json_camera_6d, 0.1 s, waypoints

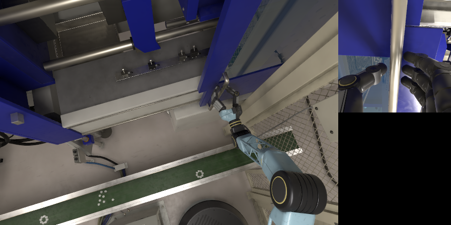R 281 -121 1172, -30 -92 25, -95 29 -7, 31, tips 0 -28 175, 30 26 178, 0 26 178, -30 26 178. Camera 2203, -1 -26 -97
{"arm": {"position": [0.281, -0.121, 1.172], "rotation": [0.012, 0.256, 0.967, -0.954, 0.291, -0.066], "gripper": 0.031, "thumb": [0.000, -0.028, 0.175], "index": [0.030, 0.026, 0.178], "middle": [0.000, 0.026, 0.178], "ring": [-0.030, 0.026, 0.178]}}

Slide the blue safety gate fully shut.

{"arm": {"position": [0.280, -0.125, 1.173], "rotation": [0.013, 0.259, 0.966, -0.955, 0.290, -0.065], "gripper": 0.021, "thumb": [0.000, -0.023, 0.175], "index": [0.030, 0.020, 0.178], "middle": [0.000, 0.020, 0.178], "ring": [-0.030, 0.020, 0.178]}}
